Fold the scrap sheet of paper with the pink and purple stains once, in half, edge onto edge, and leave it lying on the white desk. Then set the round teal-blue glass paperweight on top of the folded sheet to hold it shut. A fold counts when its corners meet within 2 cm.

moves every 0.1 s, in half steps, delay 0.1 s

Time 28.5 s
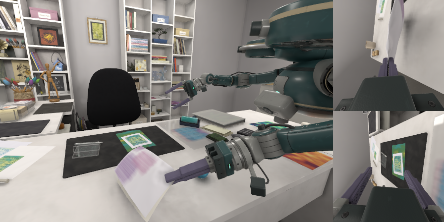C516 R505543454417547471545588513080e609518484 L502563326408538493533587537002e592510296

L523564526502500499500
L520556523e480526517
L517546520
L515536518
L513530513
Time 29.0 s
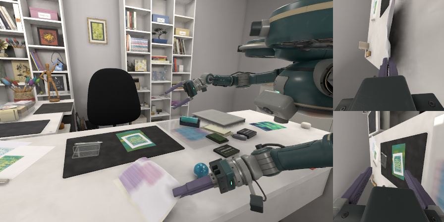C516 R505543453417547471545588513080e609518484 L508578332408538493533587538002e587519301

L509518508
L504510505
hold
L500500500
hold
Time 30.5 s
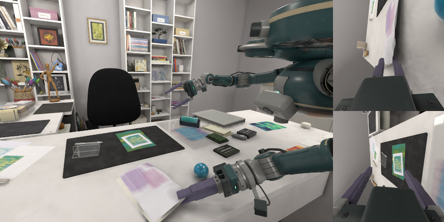C516 R505543453417547471545588513080e609518484 L512580331408538493533587538021e588519300

L559490474503500497500
L556488485508498493509
L544484504516496486500
L531484523523496482509
L521480537528496478500
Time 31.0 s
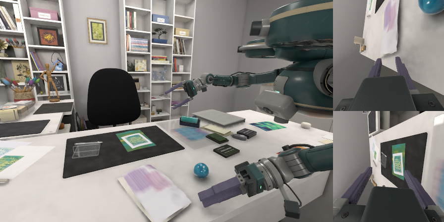C516 R506543453417547471545588513080e609518484 L524577330411546496539580546042e595511295

L519480544530496475509
L520478546532494475500
L519480544532494475509
L517482545534494474500
L517482545532494475505
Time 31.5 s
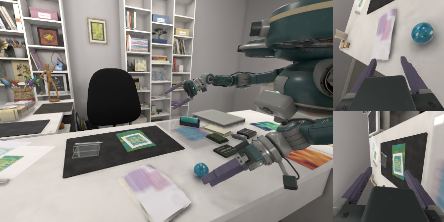C516 R505543453417547471545588513080e609518484 L529572340423564506551555567060e597505294

L518486547532494475500
L519490544532494475503
L519496544532496475500
L519498544532496475503
L518500542532494475500
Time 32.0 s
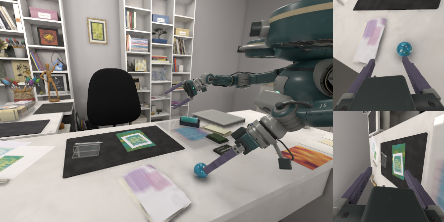C516 R505543453417547471545588513080e609518484 L534569351438575522556523580071e597504294

L516500541530494477500
L513500532523496482500
L509500522517498488500
L506500513508498493500
hold
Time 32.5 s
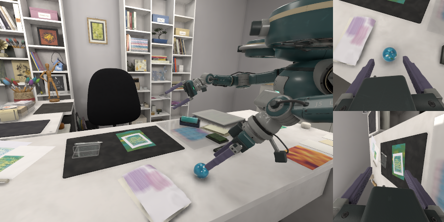C516 R505543453417547471545588513080e609518484 L537569358448578533554501584071e597504294

hold
hold
L496506501
L493514504
L488524508
L484530509
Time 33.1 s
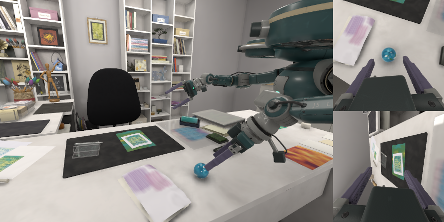C516 R505543453417547471545588513080e609518484 L536571359448579533554500584071e595506295

L480538511
L479540513
L479540513
L481536513
L486528509
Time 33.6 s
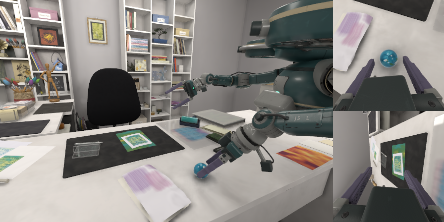C516 R505543454417547471545588513080e609518484 L531580362448579533554500584071e589513299

L489518506
L494508502
hold
L500500500
L500500500500500500494
hold
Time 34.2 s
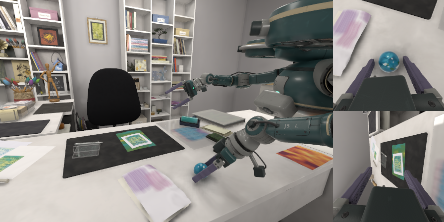C516 R505543453417547471545588513080e609518484 L529584363448579533554501584071e588515300

hold
L500500500500500500494
hold
L500500500500500500494
hold
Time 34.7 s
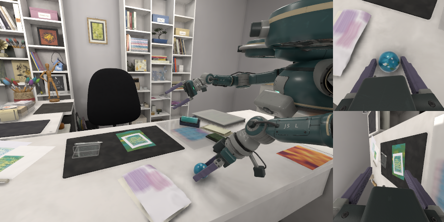C516 R505543453417547471545588513080e609518484 L529584363448579533554500584053e588515300

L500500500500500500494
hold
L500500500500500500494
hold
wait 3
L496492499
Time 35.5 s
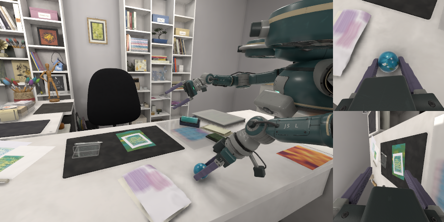C516 R505543453417547471545588513080e609518484 L529584363448579533554500584049e588515300

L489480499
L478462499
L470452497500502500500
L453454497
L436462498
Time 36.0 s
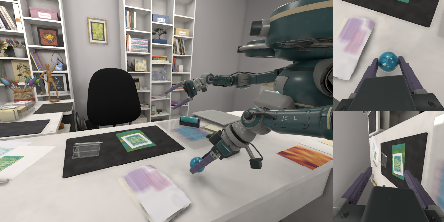C516 R506543453417547471545588513080e609518484 L524576363449579534555500583050e587513300

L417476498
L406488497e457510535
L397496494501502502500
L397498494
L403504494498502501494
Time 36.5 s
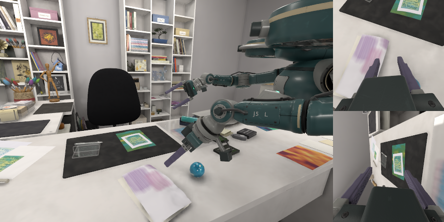C516 R505543453417547471545588513080e609517484 L501572362449579535556500583044e576516309

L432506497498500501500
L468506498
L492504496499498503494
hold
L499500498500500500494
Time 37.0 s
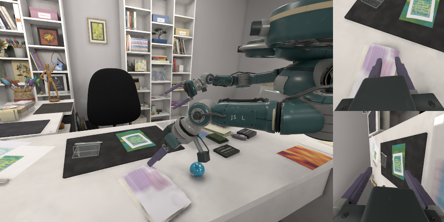C516 R506543453417547471545588513080e609518484 L492573362449579535556500583032e572517315

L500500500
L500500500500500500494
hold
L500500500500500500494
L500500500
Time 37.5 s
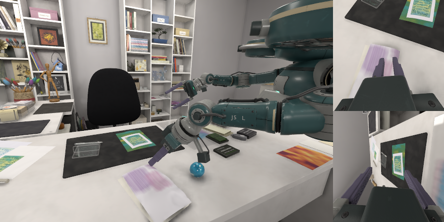C516 R505543453417547471545588513080e609517484 L492573362449579535557500582014e572517315

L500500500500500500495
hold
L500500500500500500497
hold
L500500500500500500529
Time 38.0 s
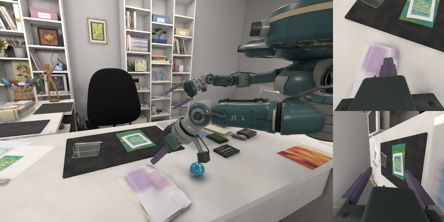C516 R505543453417547471545588513080e609517484 L492573362449579535557500582000e571517315

L510498499
L525496498500500500540
L547492497500500500540
L573488497500500500540
L591486495500498500540
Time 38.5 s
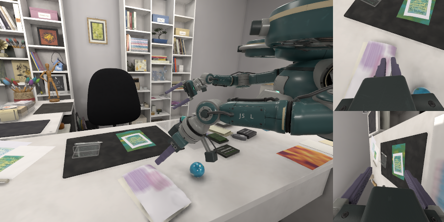C516 R505543453417547471545588513080e609517484 L498572362449578535556500583016e574516312

L599486494499498498540
L598490497501500497534
L594494496501500497532
L587498496
L579500497499500498516
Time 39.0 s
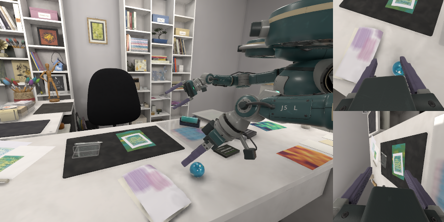C516 R506543453417547471545588513080e609517484 L523569360448579534555500583065e589509298

L565500499
L548502499
L529502499502500499500
hold
hold
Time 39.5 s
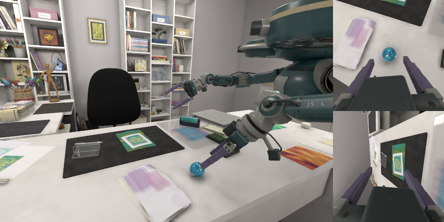C516 R506543453417547471545588513080e609517484 L534569359448579534555500584072e594505295

hold
L497504503
L493512504
L488522508
L483532512
L477538514
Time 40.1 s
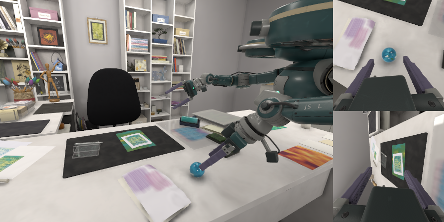C516 R505543453417547471545588513080e609517484 L532572361449579534555500583072e592508296

L475542515500500500497
L477540514
L479536513
L484526509
L490518508
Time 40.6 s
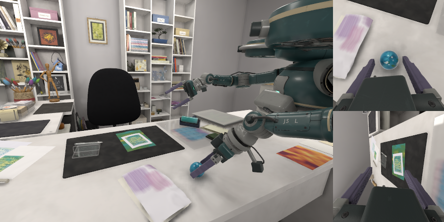C516 R505543454417547471545588513080e609517484 L527582364449579534555500583069e586515301

hold
hold
hold
L500500500500500500494
hold
hold
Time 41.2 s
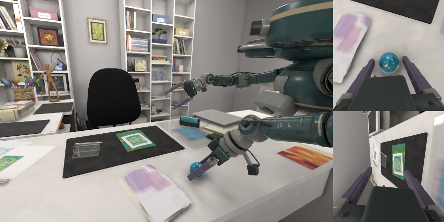C516 R505543453417547471545588513080e609517484 L526583365449579534555500583069e586515301

hold
L500500500500500500494
hold
L500500500500500500494
hold
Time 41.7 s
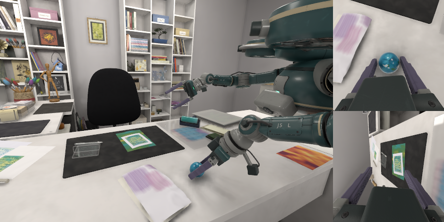C516 R505543453417547471545588513080e609517484 L526583365449579534555500583053e586515301

L500500500500500500494
hold
hold
L499500498500500500494
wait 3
L496492499
L491482499
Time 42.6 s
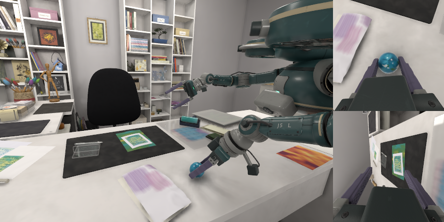C516 R505543454417547471545588513080e609518484 L526583365449579534555500583049e586515301

L481464500
L472454499
L456452496
L441460494
L422474494500502500500
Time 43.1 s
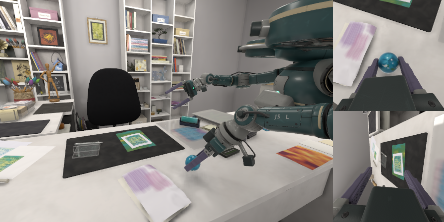C516 R506543453417547471545588513080e609517484 L519574364449579534555500583049e583513302

L410486494e456506538
L401492493499502503500
L400496491
L408504490
L420514493
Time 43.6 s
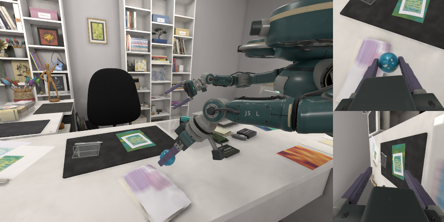C516 R505543454417547471545588513080e609518484 L497572363450579535557500582049e572516314

L440524497
L457534497
L473538496
L484534495
L491528497
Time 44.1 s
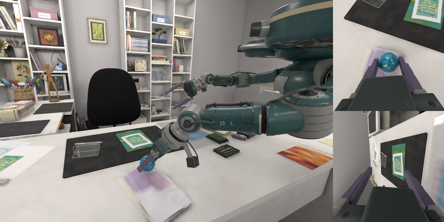C516 R506543454417547471545588513080e609518484 L485578362449579535557500582049e567521324

L494522496
L495514497
L497508497
hold
L500502500
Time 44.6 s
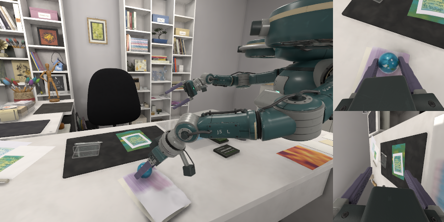C516 R505543453417547471545588513080e609518484 L484583362449579535557500582049e567522327

hold
hold
hold
L500492500
L501484502
L505476509
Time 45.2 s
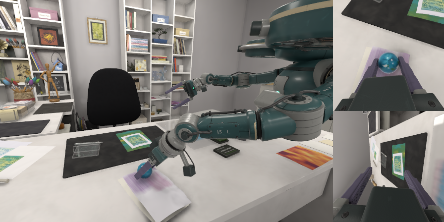C516 R506543454417547471545588513080e609518484 L484582362449579535557500582049e567522326

L512474517
L518480528
L521492533
L518504528
L513514519502502499500
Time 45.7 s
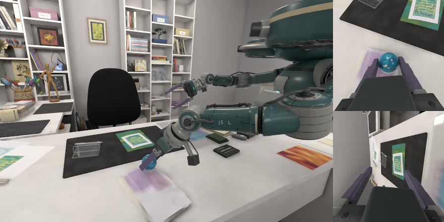C516 R506543454417547471545588513080e609518484 L488578368449579534556500583049e568520323

L504520507
L501520502
L497514499
L497510499
L497504499
